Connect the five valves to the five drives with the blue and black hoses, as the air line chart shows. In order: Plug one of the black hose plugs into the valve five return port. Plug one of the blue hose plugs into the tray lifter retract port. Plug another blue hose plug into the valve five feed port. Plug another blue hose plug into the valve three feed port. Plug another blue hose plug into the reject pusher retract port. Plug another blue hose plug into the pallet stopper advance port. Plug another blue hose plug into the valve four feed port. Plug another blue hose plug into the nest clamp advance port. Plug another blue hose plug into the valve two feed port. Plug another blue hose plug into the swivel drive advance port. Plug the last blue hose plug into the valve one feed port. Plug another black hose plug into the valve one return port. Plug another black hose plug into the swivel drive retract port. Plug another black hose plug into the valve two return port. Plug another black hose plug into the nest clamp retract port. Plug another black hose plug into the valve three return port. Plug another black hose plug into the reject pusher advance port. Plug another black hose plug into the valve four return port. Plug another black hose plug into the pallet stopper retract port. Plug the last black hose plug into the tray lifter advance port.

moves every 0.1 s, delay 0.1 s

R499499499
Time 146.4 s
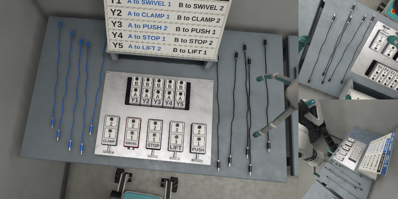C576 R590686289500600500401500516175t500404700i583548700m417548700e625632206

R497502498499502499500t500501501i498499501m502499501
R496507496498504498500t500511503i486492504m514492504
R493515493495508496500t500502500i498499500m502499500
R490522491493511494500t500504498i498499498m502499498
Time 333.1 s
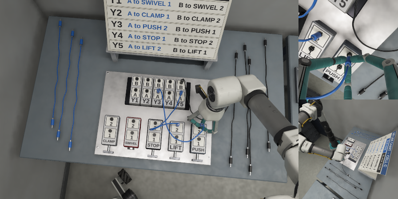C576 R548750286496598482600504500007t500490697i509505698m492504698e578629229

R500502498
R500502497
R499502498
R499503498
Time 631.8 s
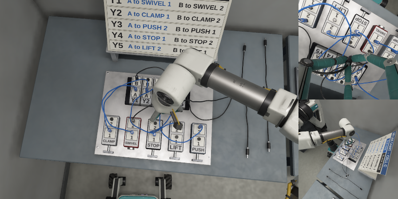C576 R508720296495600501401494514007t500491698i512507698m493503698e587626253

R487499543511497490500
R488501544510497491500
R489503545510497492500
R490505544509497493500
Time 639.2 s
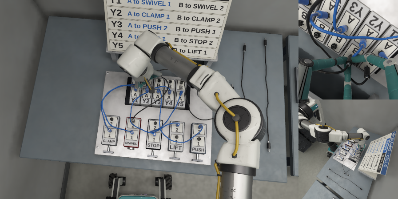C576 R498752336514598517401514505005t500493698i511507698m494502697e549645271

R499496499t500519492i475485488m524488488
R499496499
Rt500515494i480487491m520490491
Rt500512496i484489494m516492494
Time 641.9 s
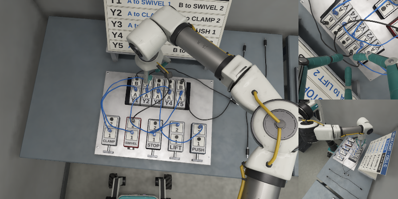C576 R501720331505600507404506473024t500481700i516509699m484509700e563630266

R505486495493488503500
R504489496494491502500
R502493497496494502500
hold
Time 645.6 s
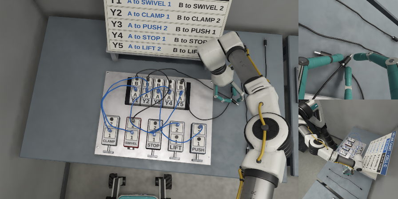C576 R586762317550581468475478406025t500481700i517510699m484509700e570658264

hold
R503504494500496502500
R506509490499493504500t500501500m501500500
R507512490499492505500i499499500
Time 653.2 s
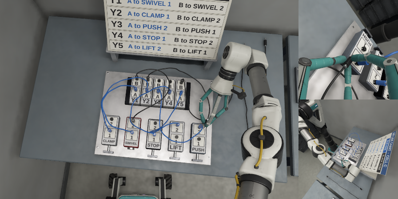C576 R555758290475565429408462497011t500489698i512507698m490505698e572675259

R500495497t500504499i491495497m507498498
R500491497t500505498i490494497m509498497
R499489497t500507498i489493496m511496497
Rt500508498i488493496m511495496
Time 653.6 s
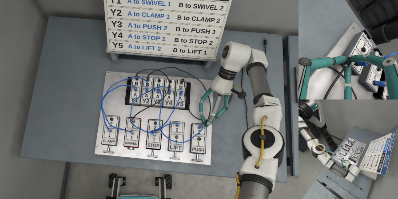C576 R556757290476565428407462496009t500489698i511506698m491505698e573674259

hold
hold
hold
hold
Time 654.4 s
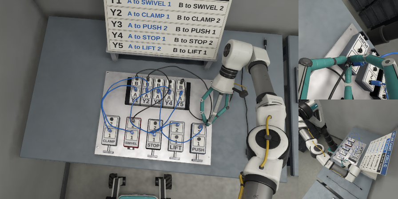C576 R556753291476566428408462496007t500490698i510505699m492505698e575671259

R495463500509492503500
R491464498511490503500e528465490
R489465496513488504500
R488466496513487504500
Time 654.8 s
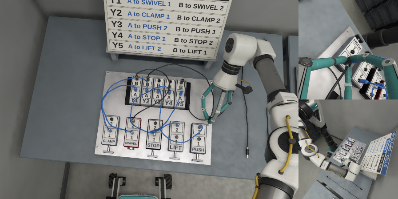C576 R555742292480571433409461485007t500490698i510505699m492505698e584661256

R487466496513487505500
R484467497513487505500
R479469496513487505500
R474470496514487504500
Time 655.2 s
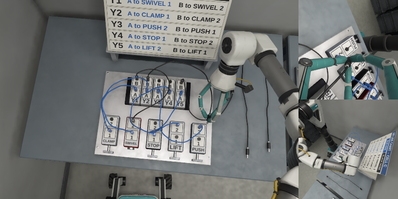C576 R552732291486580442415460465007t500490698i510505699m492505698e592650251

R469472496514487504500i488493495m510494496
R466472496513487505500
R465473496513487505500
R466473496513486505500
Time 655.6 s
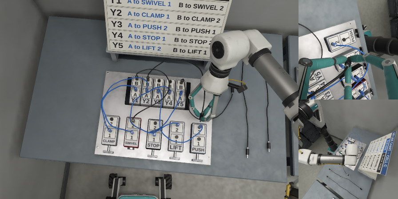C576 R543723291490588454424463446007t500490698i510505698m491504698e596644249

R466473495513486505500
R465472495513487505500
R464474496514487505500
R462477496514487504500
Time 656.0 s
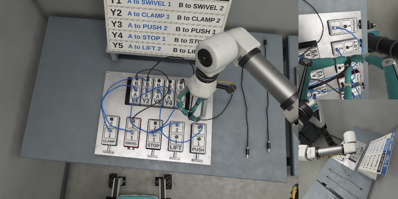C576 R531715291491594467437469429007t500490698i510505698m491504698e596639248

R459482497514487505500
R457487498513487505500e492490506
R455490499513487505500
R455492499514487504500
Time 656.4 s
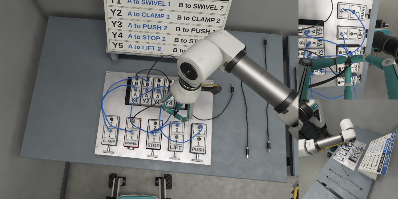C576 R518709291490598481450479416007t500490698i510505698m491504698e595636249

R454493498514487504500
R455493499514487505500
R455496499513487505500
R456500499513487505500
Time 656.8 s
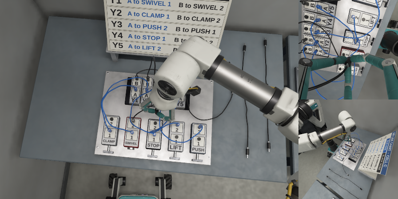C576 R503706292487599496465491407007t500490698i510505698m491504698e590633253

R458509499512489504500
R460517499510490504500
R463526500509492503500
R466531502508493503500
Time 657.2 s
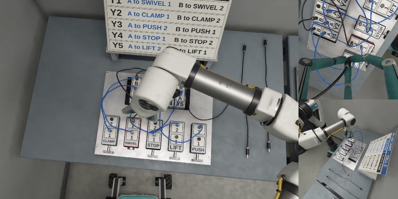C576 R488709293482598507478503402007t500490698i510505698m491504698e584634257

R468534501507494502500
R470535501506495502500e482515511
R471537500
R473539500502498501500
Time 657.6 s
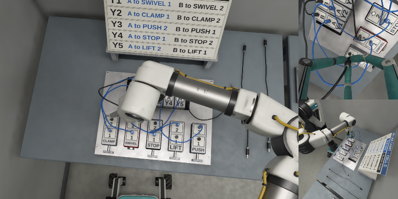C576 R477720294479597514486511402007t500490698i510505698m491504698e577639261

R473540500
R473541499
R476539498t500508497i487493495m512494496
R479535497
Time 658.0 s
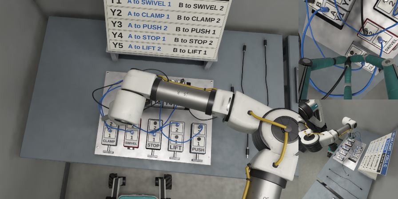C576 R468734294478596514487512401007t500490698i510505698m491504698e569646265

R484528497
R488520498
R492510498
R496504499501500500500
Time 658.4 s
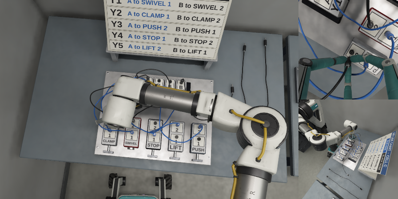C576 R462745294478596514487512402007t500490698i510505698m492504698e563652268

hold
hold
hold
hold
hold
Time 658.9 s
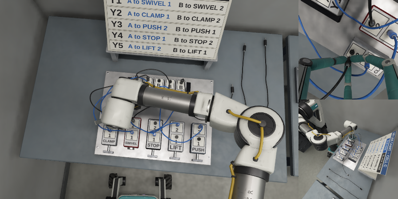C576 R461746294477596515487513402007t500490698i510505698m492504698e562653268

hold
R499499500
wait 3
R499502499499500499500
R499506500498500498500
R500509500497500497500
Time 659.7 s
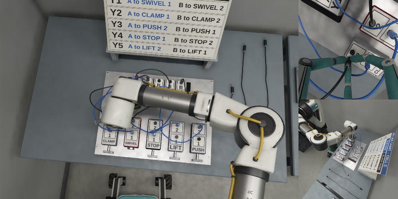C576 R461746294478596515487512402007t500490698i510505698m492504698e562653268

R500510500497500497500
R501507500
hold
hold
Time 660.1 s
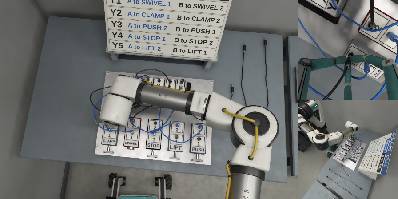C576 R462749294481597512488509401007t500490698i510505698m492504698e560655268

R499500499
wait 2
R498500499
R497501499
R496502499
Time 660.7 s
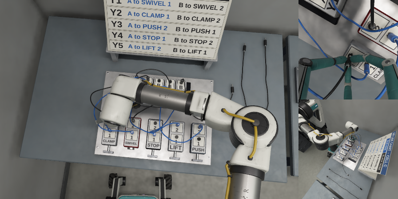C576 R462750294481597512488509401007t500490698i510505698m492504698e559655268

R496503499
R496503498
R497502498
R498502498
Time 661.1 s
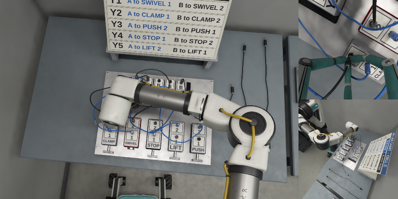C576 R461751294481597512488509401007t500490698i510505698m492504698e558656268

R499501499
hold
R499501499
hold
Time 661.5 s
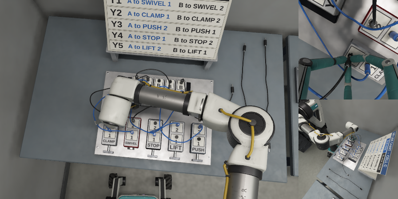C576 R460752294481597512488509401007t500490698i510505698m492504698e558656269

hold
Rt500509497i486492495m513494495
R499501499t500511496i484491493m515492493
Rt500512495i481490492m517491492
R499502499t500513495i480489492m518491492
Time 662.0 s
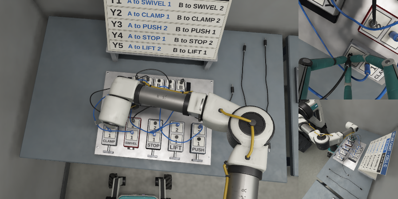C576 R461752294481597512488509401007t500491698i510505698m492504698e558657269

hold
hold
hold
R499503500t500516494i477487489m521489490
R499505500i476486489m522488490
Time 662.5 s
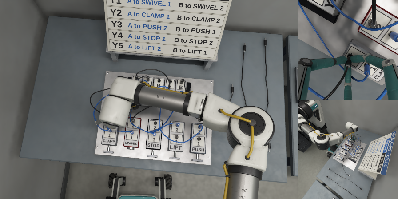C576 R461752294481597512488509401006t500491697i510506698m492504698e558657268

R499506500
R499506499e498500500
R499505499
R499504499500500499500
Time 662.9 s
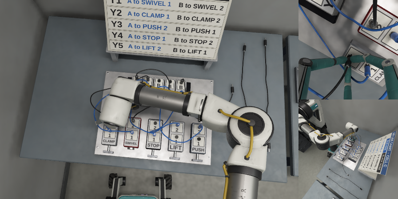C576 R461753294481597512488509401006t500491697i509506698m492503698e558657268

R499504500
hold
hold
hold
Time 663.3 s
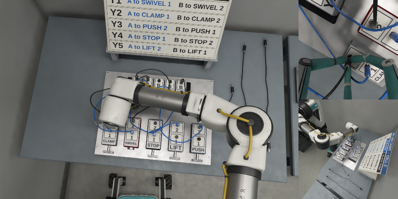C576 R461754294481598512488509401006t500491697i509506698m492503698e557656269

R499506499t500518493i474485488m525487488
R499508500t500520492i472484486m527486487
R499510499i472483486
R499511499
hold
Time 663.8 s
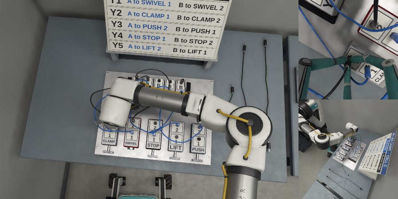C576 R461755294481598512488510401005t500492697i508506698m492502698e557657269

R499507499
hold
hold
R499504499t500519492i474484487m526488487
R499501499t500518493i475484488m525488488
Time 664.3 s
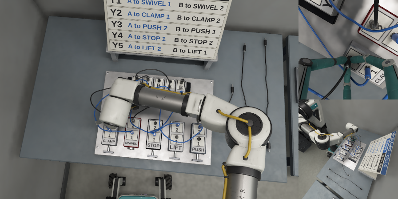C576 R461755294481597512488510401005t500492697i508506697m491502698e557657269

R499498499
R499496499i476485489m524489489
R499496499
Rt500514495i480487491m520491491
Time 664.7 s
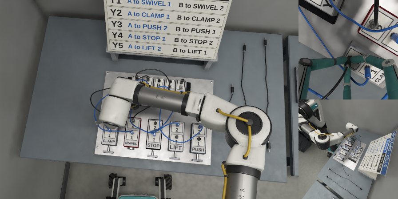C576 R461755294482598511488509401006t500492697i508506698m491502698e557657269

Rt500510497i484489494m516493494
Rt500513496i482488492m518492492
R499497499t500515494i479486490m521490490
Rt500517493i476485488m524489489
Rt500515494i478486490m521490490
R499498499t500507497i488492495m512496495
R499499499t500494501i503500500m497504500
R499498499t500490502i507503501m493506501
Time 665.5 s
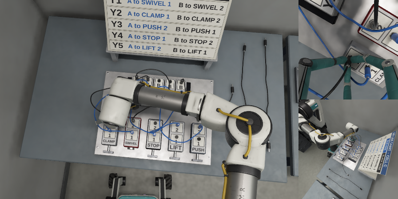C576 R461754294481598511488509401006t500491698i509507699m491503698e557657269

R499495499t500490502i507503501m492507501
R499490499t500495501i505502501
R500484498t500499500i502500500m498502501
R502478497t500501500
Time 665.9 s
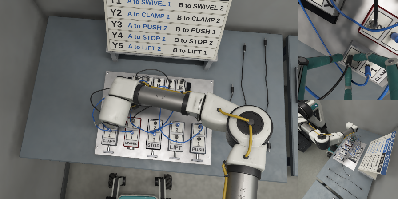C576 R461753294481598512488509401025t500481700i516510700m484509699e557656269

R505471496i499500500
R509463497500501500500
R512457497500503500500
R514454497500506500500m500499500
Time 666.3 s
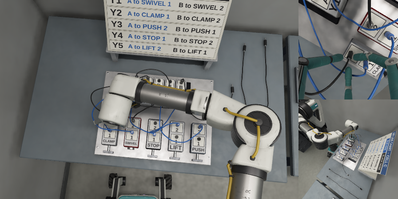C576 R462744294481597512488510401024t500482700i516509700m484510700e560651268

R514453496498507499500
R516455496496508498500
R518458497492509496500
R520461496488509495500e508480496
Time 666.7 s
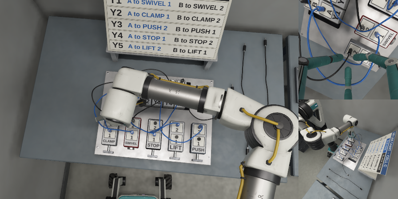C576 R468729293482598512480508402024t500482700i516509700m484509700e566643267

R520465496486509495500
R519469496486508495500
R515476496488507495500
R511480497491506496500
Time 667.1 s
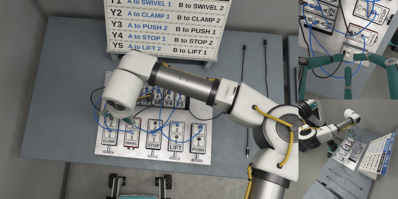C576 R475717291488599499470496405024t500482700i516509700m484509700e568637265

R507486498494504497500
hold
hold
hold
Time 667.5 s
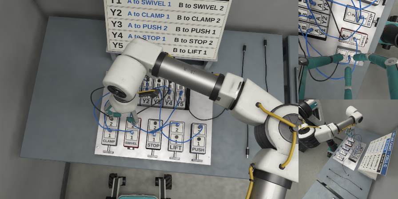C576 R479711290492599491464489407024t500482700i516509700m484509700e568635265

hold
R508499496498502499500
R520499494496504498500
R536499492493508497500
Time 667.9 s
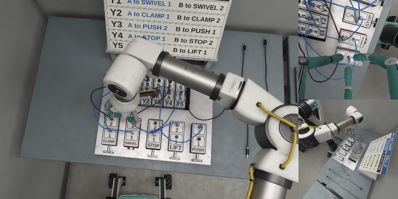C576 R480711290492599490463488408024t500482700i516509700m484509700e568635265

R548500490490510496500i501500500
R555500489488512495500
R557500489488512494500
R558500489488512494500
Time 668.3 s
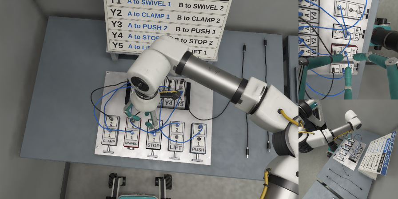C576 R497712286495598480452480415024t500482700i516509700m484509700e578636261

R559500488488512494500
R560500488487512494500
R560500488487512494500t500499500m500501500
R558502488488511494500e527502478
